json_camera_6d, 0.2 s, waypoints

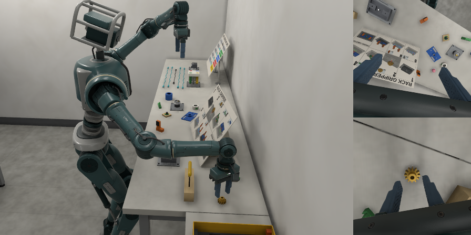R 183 298 1198, -2 89 45, -87 21 -44, 40. L 17 -326 1498, -2 89 45, -20 -44 87, 110. Base. Camera 851, 2 -89 -45
{"right": {"position": [0.183, 0.298, 1.198], "rotation": [0.485, 0.398, -0.779, -0.874, 0.205, -0.440], "gripper": 0.040}, "left": {"position": [0.017, -0.326, 1.498], "rotation": [-0.981, 0.074, -0.181, -0.195, -0.444, 0.875], "gripper": 0.110}, "base": [0.000, 0.000, 0.000]}

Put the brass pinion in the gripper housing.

{"right": {"position": [0.184, 0.304, 1.200], "rotation": [0.485, 0.398, -0.779, -0.875, 0.206, -0.439], "gripper": 0.040}, "left": {"position": [0.017, -0.326, 1.498], "rotation": [-0.981, 0.074, -0.181, -0.195, -0.444, 0.875], "gripper": 0.110}, "base": [0.000, 0.000, 0.000]}
